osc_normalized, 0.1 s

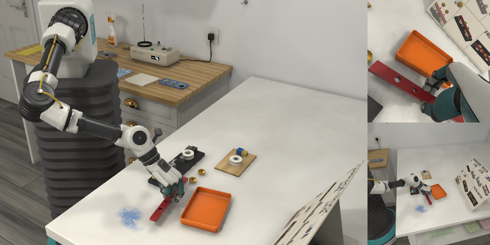R 367 -565 38, -1 0 -100, 89 -46 -1, 16, tips 14 32 124, 23 63 125, 6 63 125, -10 43 56, -22 42 51. Base. Camera 364 -1542 825, 4 88 -47, 100 -4 1

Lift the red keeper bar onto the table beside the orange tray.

[-0.004, -0.004, -0.022, 0.000, 0.000, 0.000, 0.97, 0.000, 0.000, 0.000, 0.000, 0.000, 0.000, 0.000, 0.000, 0.000, 0.000, 0.000, 0.000, 0.000, 0.000, 0.000, 0.000, 0.000, 0.000]
